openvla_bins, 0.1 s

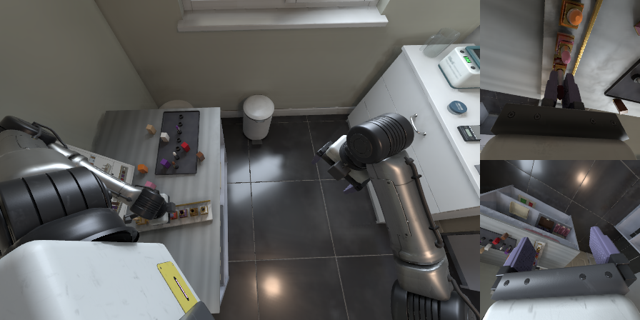R 241 31 504, 0 40 92, 65 70 -30, 94. L -273 199 743, 0 40 92, -16 -91 39, 12. Base. Camera 857, 0 -40 -92

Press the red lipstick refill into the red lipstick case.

128 128 128 128 128 128 255 128 129 130 128 128 128 22 128 128 128
